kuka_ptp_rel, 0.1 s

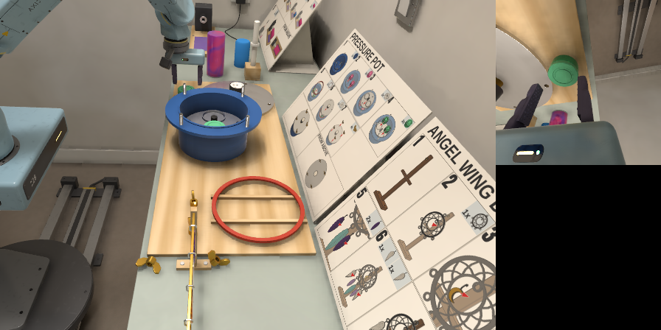R joints -6 44 43 103 -54 57 -37, 482 290 66, 0 0 -100, -100 0 0, 59. Torso joints 446. Base. Camera 565 -737 549, 11 79 -60, 99 -8 8

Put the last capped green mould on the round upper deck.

PTP_REL {A1 -0.07, A2 0.11, A3 -0.09, A4 0.02, A5 -0.05, A6 -0.14, A7 0.12}
